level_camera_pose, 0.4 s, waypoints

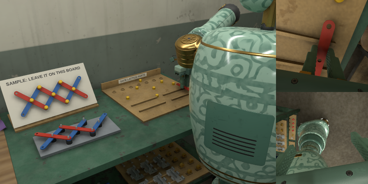R 705 297 909, 0 100 0, 82 0 -57, 110. L 237 588 1324, 0 100 0, 83 0 56, 19. Base. Camera 628, -1 42 91, 100 3 0
R676574477500600500582500443110 L559647581500600500583500556019 B500500500

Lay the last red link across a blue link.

L552635575500600500583500556015
